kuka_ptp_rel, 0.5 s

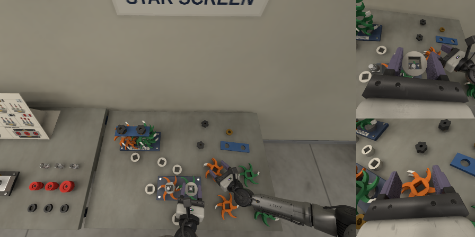R joints 14 52 -87 101 -76 -36 -60, 304 -202 98, 74 50 -45, 56 -83 0, 67. L joints -9 13 -79 118 -64 -78 -112, 209 -53 250, 88 -13 -45, -15 -99 0, 51. Torso joints 592. Base. Head 0 66. Camera 219 0 918, 41 0 -91, 0 -100 0

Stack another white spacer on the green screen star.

R: PTP_REL {A1 -0.53, A2 -1.76, A3 -0.10, A4 -4.05, A5 -3.70, A6 0.04, A7 3.99}
L: PTP_REL {A1 0.31, A2 0.52, A3 0.50, A4 -7.39, A5 -1.09, A6 3.64, A7 7.15}
L: GRIP(42.8)
